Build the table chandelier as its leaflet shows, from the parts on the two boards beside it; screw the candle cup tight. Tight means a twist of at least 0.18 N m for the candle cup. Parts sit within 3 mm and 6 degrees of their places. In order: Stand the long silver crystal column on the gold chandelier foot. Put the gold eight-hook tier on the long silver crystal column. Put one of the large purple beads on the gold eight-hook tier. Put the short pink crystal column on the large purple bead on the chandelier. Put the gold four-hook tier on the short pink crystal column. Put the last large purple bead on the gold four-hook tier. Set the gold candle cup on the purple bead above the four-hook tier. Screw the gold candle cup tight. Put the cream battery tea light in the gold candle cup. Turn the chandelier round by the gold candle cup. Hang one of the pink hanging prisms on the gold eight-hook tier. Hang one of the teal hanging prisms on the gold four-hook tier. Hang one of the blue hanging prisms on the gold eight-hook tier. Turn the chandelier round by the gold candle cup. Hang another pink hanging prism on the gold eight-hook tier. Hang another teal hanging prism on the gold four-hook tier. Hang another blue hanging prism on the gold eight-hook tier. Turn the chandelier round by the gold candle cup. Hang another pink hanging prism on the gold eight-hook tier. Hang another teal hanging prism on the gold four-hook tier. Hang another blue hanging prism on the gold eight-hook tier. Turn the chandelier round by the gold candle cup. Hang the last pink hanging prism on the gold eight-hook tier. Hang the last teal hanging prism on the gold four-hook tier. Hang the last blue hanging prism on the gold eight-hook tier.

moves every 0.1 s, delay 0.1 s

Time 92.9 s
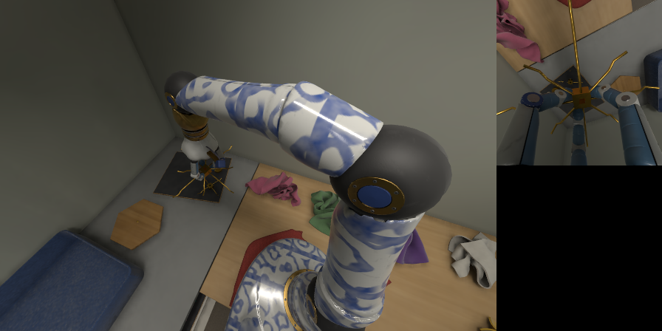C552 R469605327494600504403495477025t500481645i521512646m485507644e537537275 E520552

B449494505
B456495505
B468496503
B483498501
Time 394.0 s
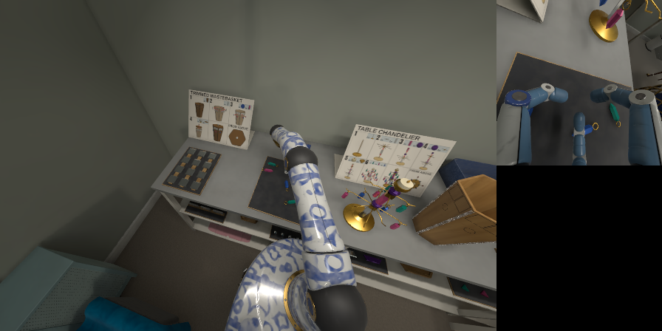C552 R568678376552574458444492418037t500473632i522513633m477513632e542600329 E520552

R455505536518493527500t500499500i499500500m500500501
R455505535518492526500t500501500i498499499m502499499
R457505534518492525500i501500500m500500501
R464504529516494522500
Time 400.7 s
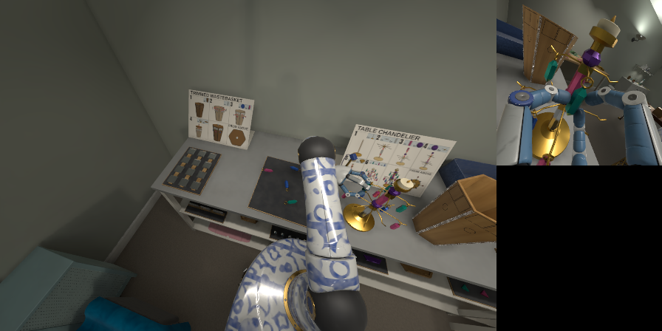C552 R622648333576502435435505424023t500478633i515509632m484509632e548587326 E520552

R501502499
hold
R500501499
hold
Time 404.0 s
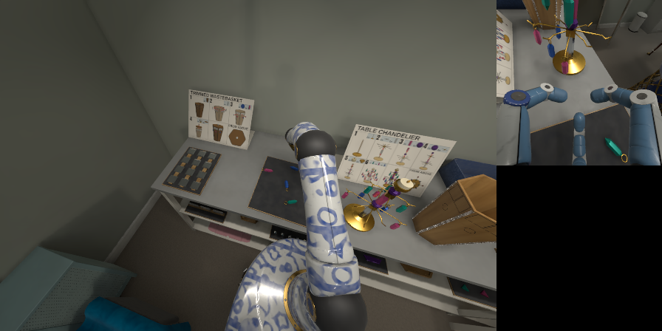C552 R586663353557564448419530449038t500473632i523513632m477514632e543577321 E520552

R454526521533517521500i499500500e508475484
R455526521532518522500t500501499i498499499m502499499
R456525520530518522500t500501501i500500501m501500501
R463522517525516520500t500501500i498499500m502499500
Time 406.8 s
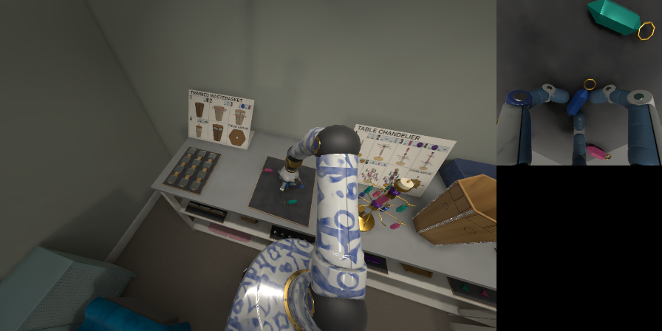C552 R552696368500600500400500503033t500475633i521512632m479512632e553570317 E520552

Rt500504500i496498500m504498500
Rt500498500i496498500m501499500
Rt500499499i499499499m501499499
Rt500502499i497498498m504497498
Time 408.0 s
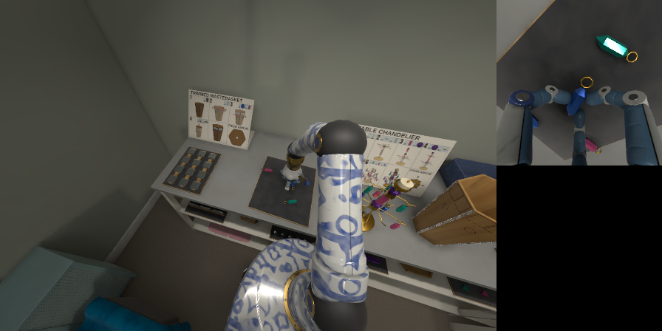C552 R557686363511599498401511487024t500478633i516509632m483510632e548562312 E520552

R528486465491468476500e461488484
R528486465488469476500
R528486464486470475500
R529486465483472474500
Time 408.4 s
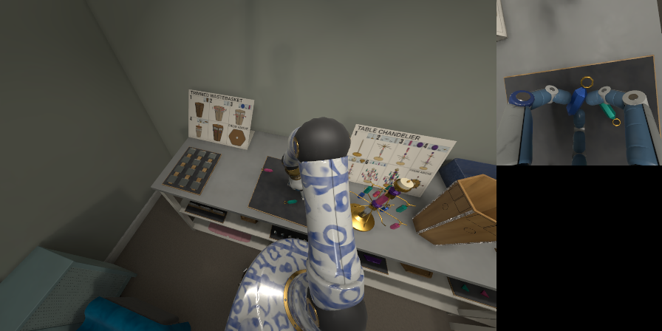C552 R570680348545589499427536442024t500479633i516509632m483510632e534556305 E520552

R529487465481474474500
R529488465479476474500
R531488466478478474500
R537491470477479474500
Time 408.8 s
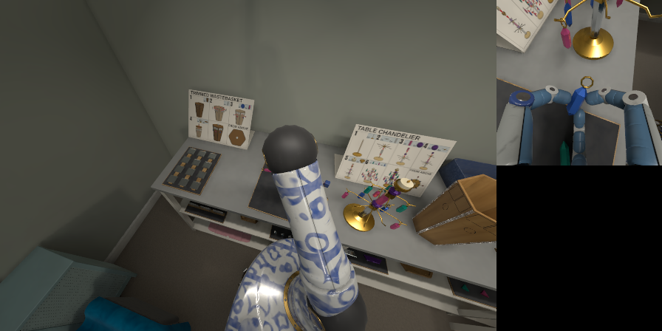C552 R584674333574567502471535411024t500479633i516509632m483510632e519558301 E520552

R542494476478481476500e465543515
R540498484482486480500
R533501492487491486500
R522502497492495492500
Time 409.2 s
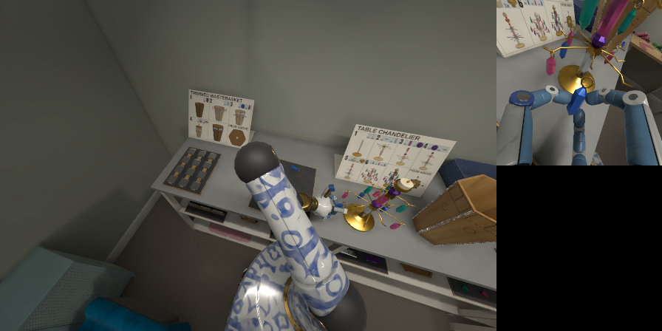C552 R601670323591541508504509401024t500479633i516509632m483510632e506574307 E520552

R511502499497498496500
R505500500
R502500500
hold
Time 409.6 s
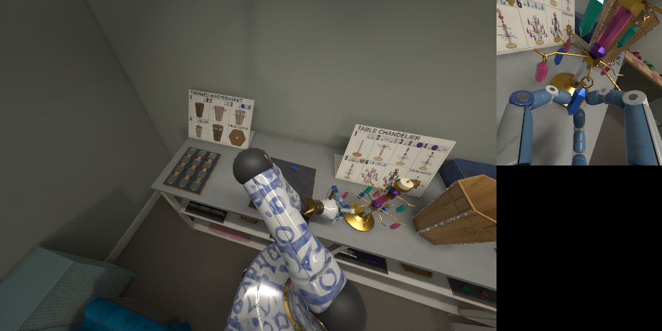C552 R607671323594534509509502400024t500479633i516509632m483510632e505581310 E520552

hold
hold
R502501500501500498500
R505502499502501496500
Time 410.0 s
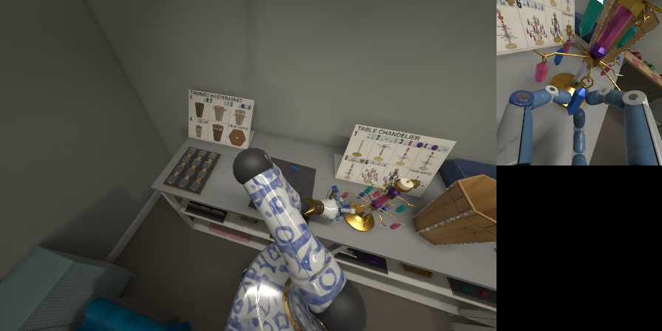C552 R607671323594534509509502400024t500479633i516509632m483510632e505581310 E520552

R508504499504502493500
R512506499505502489500
R513507499504501488500
R512506500502500488500
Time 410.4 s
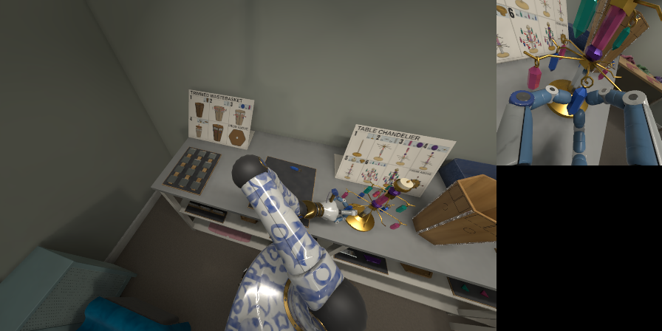C552 R612673322597521509507507401024t500479633i516509632m483510632e504592314 E520552

R511505500501500487500
R511506500501500488500
R509506500501500491500
R506506500500500494500
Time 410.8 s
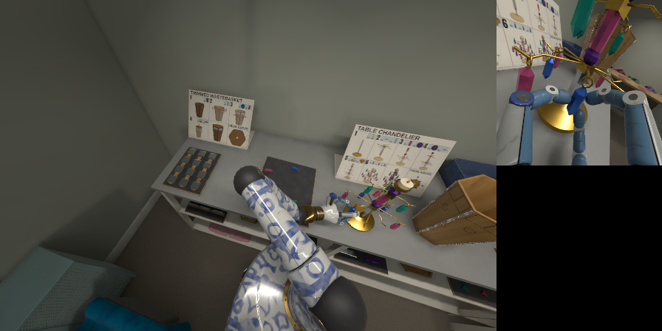C552 R617675322600503509508508401024t500479633i516509632m483510632e503608317 E520552

R503504500
R502503500500500499500
hold
hold
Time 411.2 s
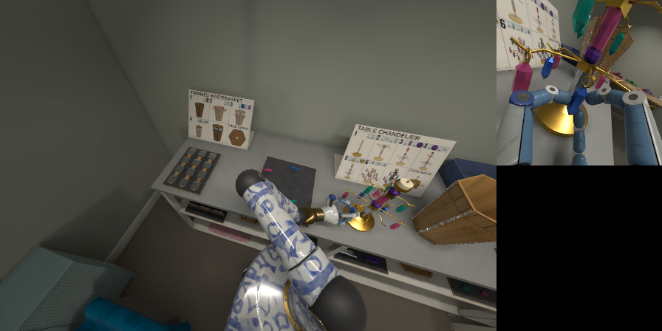C552 R618677322600499508509507401024t500479633i516509632m483510632e504614318 E520552

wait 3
Rt500501499m500499500
Rt500499500i500499500m501500500
Ri501501500m499501500
Rt500498500i502501500m498501500
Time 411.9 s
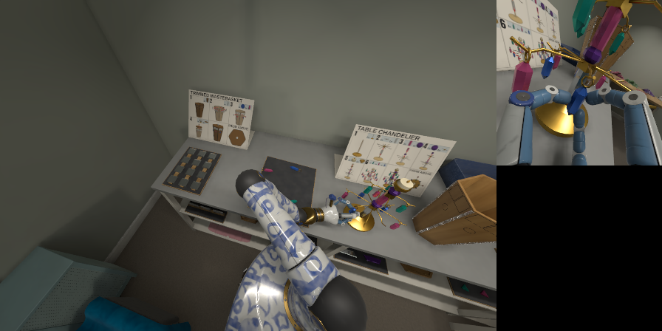C552 R618677322600499509509507401024t500478633i516509632m483510632e504614318 E520552

Rt500498500i503502500m497501500
Rt500497500i503502500m497501500
Rt500493500i508504500m493504500
Rt500494500i507504500
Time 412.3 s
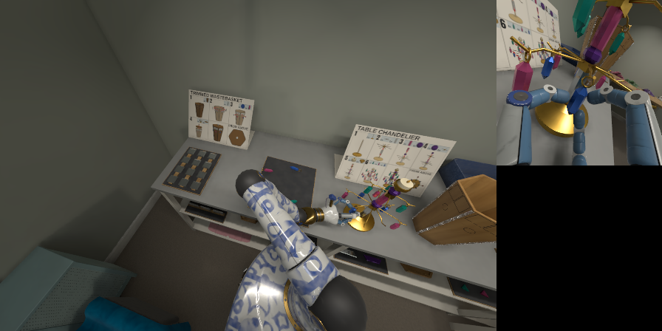C552 R618677322600499509509507401030t500476633i519511632m481511632e504614318 E520552

R500500500501500500500t500496500m495503500
hold
hold
R495500499
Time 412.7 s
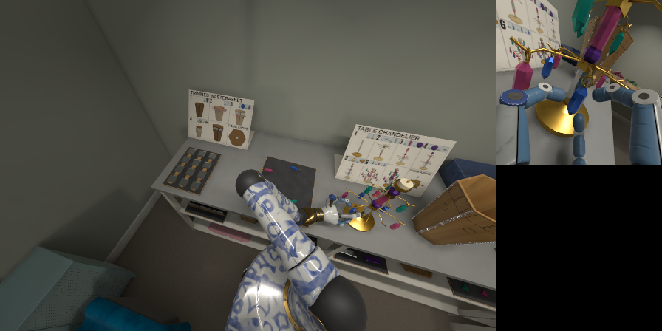C552 R618677322600499509509508401043t500470633i526515632m475514632e504614318 E520552

R488499499
R475496498
R464493496501501501500t500499500i501501500m499501500
R460483492506509505500
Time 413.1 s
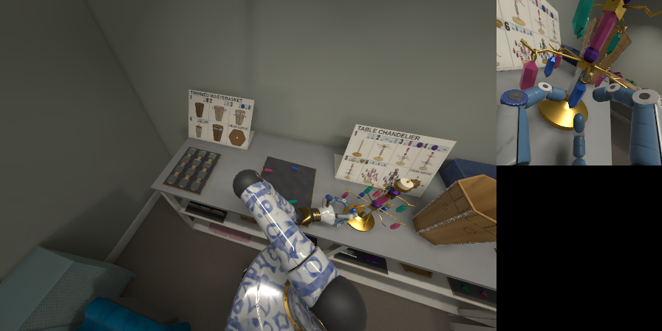C552 R612676322600499509509508401044t500470633i526515632m474515633e501611316 E520552

R462474489512519510500t500498500i502501500m498501500
R470468487517527513500
R477464485520532515500t500498502i502501502m497502502
R483460486520535514500t500498502i502501502e543428480
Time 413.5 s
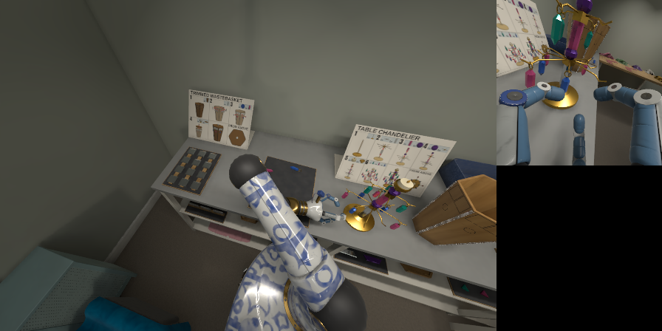C552 R596666317598513486484524404047t500468633i528516632m473515633e504584311 E520552

R490456489518536512500t500498502i502502503m498502503
R508453498517535510500i502501503m498501503
R528451507517532509500t500499501
R538451510518527508500t500497504i502501503m498501503
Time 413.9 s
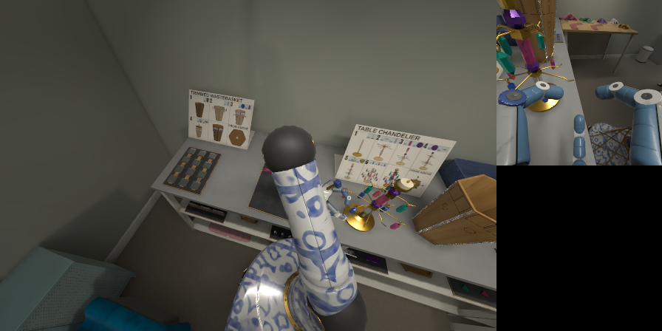C552 R592648312576540449436539434053t500466635i530517636m470518636e524557302 E520552

R539450509519523507500t500498503
R538448506523520507500t500497504i503502504m497501504
R537448504528518508500t500498502i501501502m499501502
R537452503532519510500t500498503i502501503m498501503
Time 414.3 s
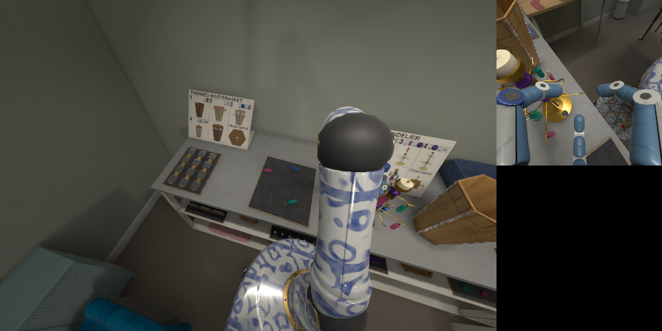C552 R607628316549565442413543475059t500464639i533519639m467519639e543544291 E520552

R537459505533519512500
R539473509532520514500t500499501
R539486512530520515500
R535493512525517513500t500499500e525507507
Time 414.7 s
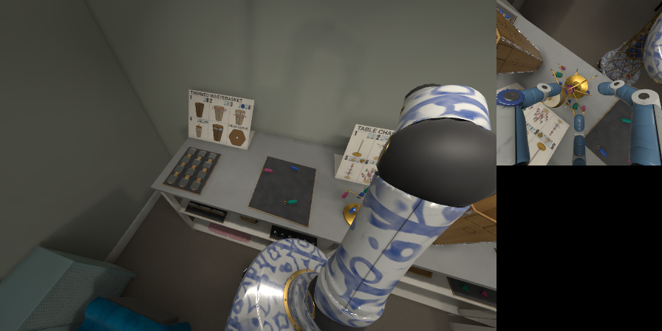C552 R622611319520594471406527520063t500461642i535520642m465520642e556538279 E520552

R527497510520514510500
R516499507513509506500
R508500503507504503500
R503501501
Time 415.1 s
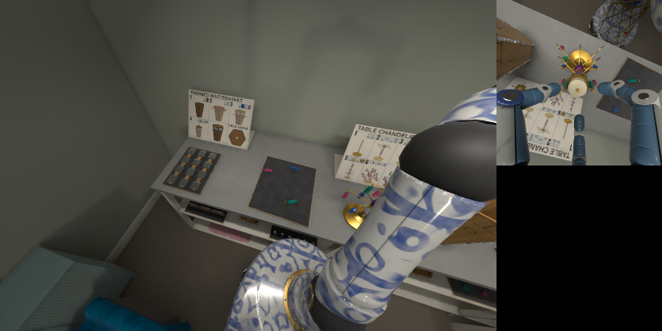C552 R633609325501600497410502544064t500460642i535520642m465520642e565541281 E520552

hold
R500501500500501500500
hold
hold
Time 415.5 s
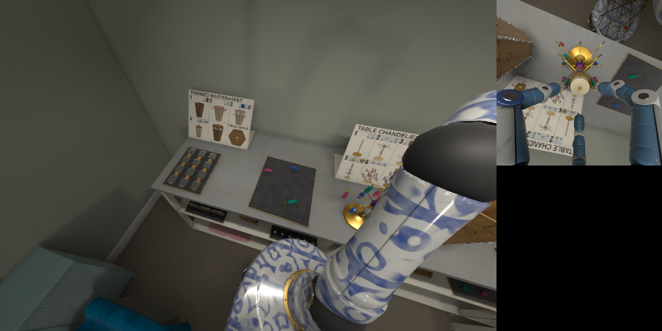C552 R634609325500600500411500545064t500460642i535520642m465520642e566541281 E520552

hold
hold
hold
R499500500
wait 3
R500507499
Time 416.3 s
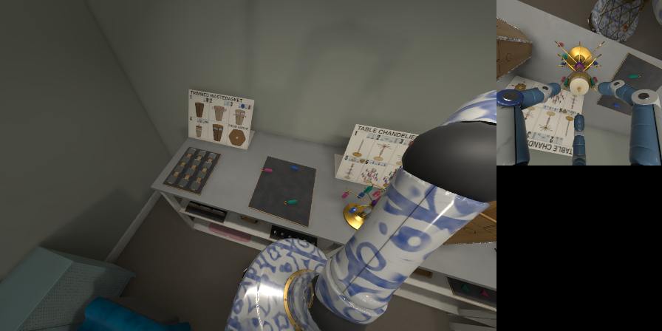C552 R634610325500600500411500545064t500460642i535520642m465520642e565541281 E520552

R500516498
R500526499
R500532499
R499533499
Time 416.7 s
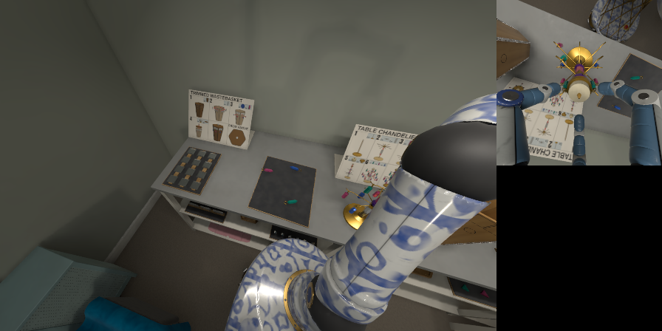C552 R634616325500600500411500545064t500460642i535520642m465520642e566541282 E520552

R499530499t500502498i497499497m502499497
R500522500t500506494i493496491m507496491
R500514500t500512491i490494491m510494491
R500507500i491494494m510494494
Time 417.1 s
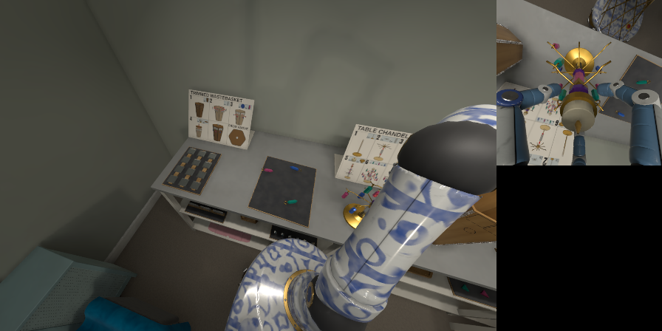C552 R633629324500600500411500545057t500463639i531518639m468518639e567543284 E520552

Ri491495498m509495498
Ri490495499m509495499
Rt500502500i489494500m511494500
Rt500505500i491495500m509495500
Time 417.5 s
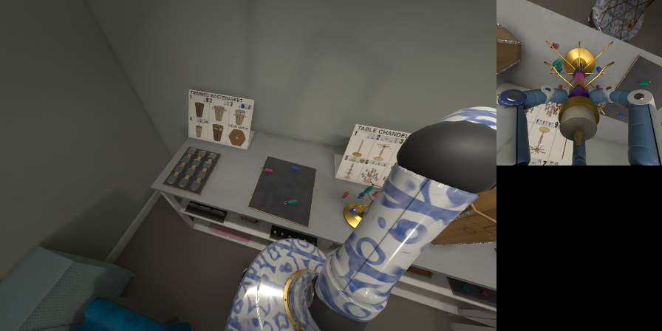C552 R633631324500600500411500545033t500473632i520512633m480512633e567543285 E520552

Rt500508500i496497500m505497500
Rt500512500i499500499m500500499
R501500499t500503500i497499498m503499498
R500497499t500498498i494497496m506497496
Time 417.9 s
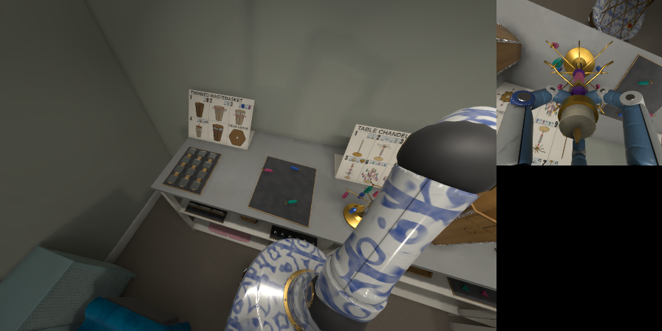C552 R633631324500600500411500545020t500481633i515508634m484509634e567543285 E520552

R500493500t500497498i493495496m509495495
R500489500t500500498i493496496
R501486499t500504498i491495495m510495494
R500484499t500506497i489495493m511495493
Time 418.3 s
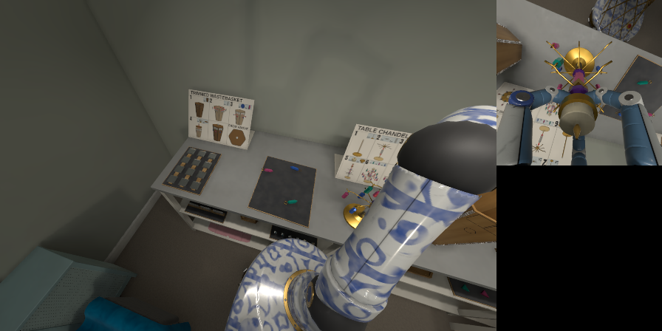C552 R633629324500600500411500545020t500478633i514507634m485507634e567542284 E520552

R499483499500501500500m512494493
R499480500500506500500e497499502
R500484500500513500500
R499490499500523500500
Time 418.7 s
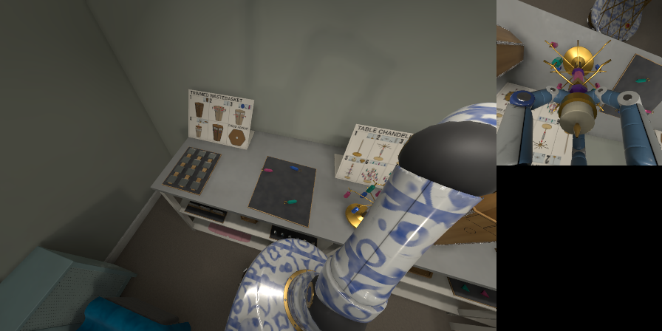C552 R633625324499600500413500549019t500479633i514506634m486507635e566542284 E520552

R499494499500534500500
R500493499500543499500
R499492499500548499500
R499493499500551500500e493505512
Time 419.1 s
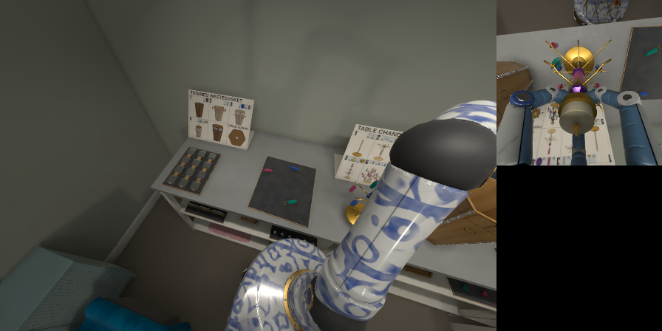C552 R633625324500600500446500584019t500479634i514506634m486507635e564543286 E520552

R499493499500551500500
R499493500500546500500
R499493498500538500500
R499493499500527500500
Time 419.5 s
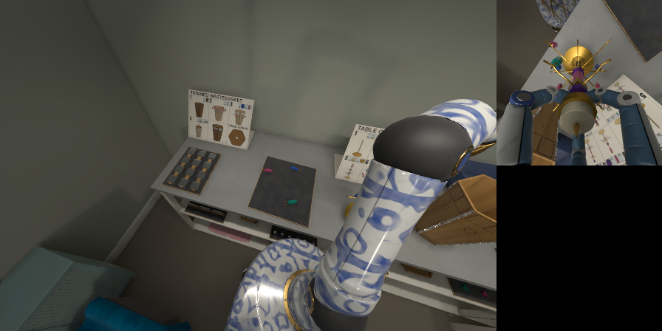C552 R633625324500600500517500599019t500479634i514506635m486507635e561545290 E520552

R499493499500518500500
R499496499500509500500
R500500498
R500502499
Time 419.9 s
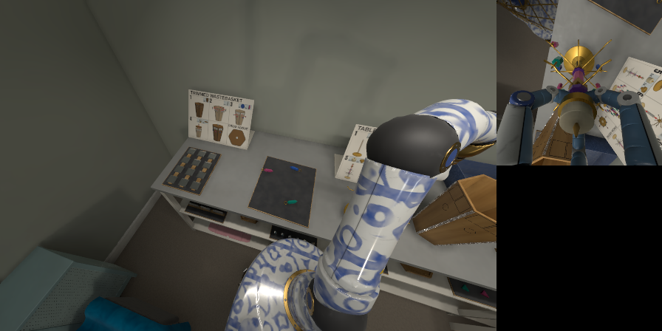C552 R633625324500600500546500589019t500479634i514506635m486507635e560546292 E520552

R499502499
R498501499
R499507499t500506496i489496493m511495492
R499505499t500502500i496499498m504499497e499503505
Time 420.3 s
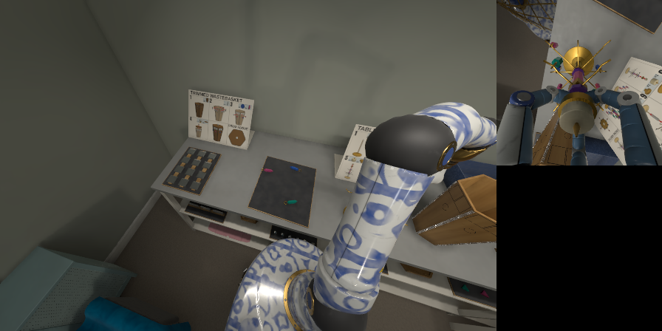C552 R633629324500600500545500589018t500479634i514506635m486507635e561547293 E520552

R500503499t500490506i510508505m490508505
Rt500482509i520514508m480513508
Rt500482507i522515508m478514508
Rt500490503i514509504m485509504
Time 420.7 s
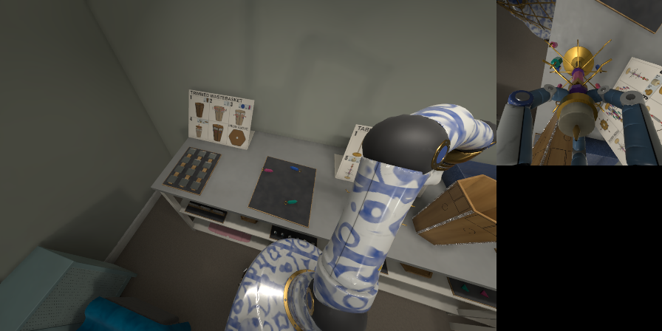C552 R634631324500600500545500589035t500471638i521511638m480512638e561548295 E520552

Rt500496501m494504501
Rt500498501
Rt500500499
Rt500500499
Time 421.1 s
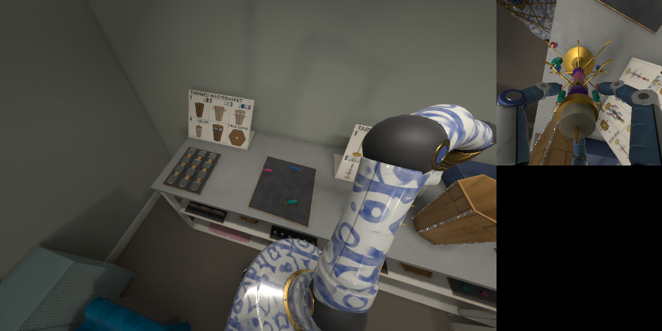C552 R633631324500600500545500589064t500461642i535520642m466520642e561548295 E520552

R500495500t500499500
R500487500t500499501
R500476500
R500467500
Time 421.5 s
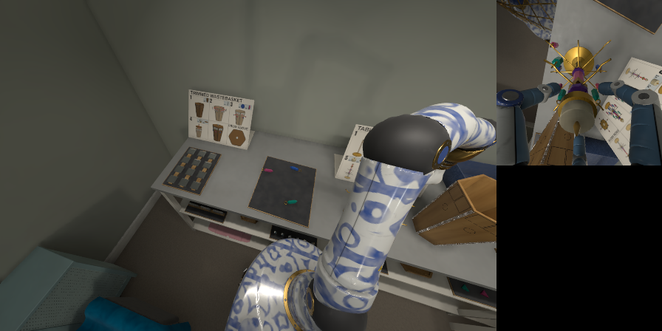C552 R633629324500600500545500589064t500460642i535520642m466520642e561547294 E520552

R498460501
R494458504t500502498i498499498m501499498
R479469514500498500500t500504498i496497499m504497499
R464486524500497500500t500502498i498499498m502499498e480496496
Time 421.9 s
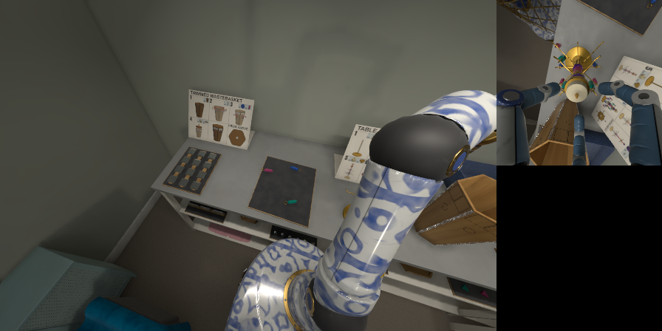C552 R632612325500600500545500589063t500460642i534520642m466520642e560544289 E520552

R457509529499497500500t500501500i498499500m502499500
R456526530500497501500t500503500i496498499m504498499
R457534529500497501500t500501497i499499497m501499497
R456535529500496500500t500501499i499499499m501499499
